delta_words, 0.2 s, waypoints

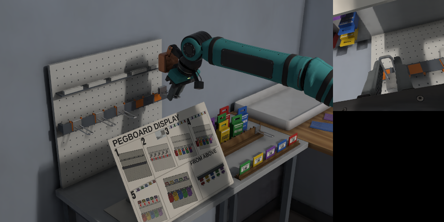R 26 572 1458, -33 88 34, -72 0 -70, 21. Camera 1672, 0 40 92, 100 0 0

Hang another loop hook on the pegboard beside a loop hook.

R left 56 up 3 near 13 tipaway 0 close 10
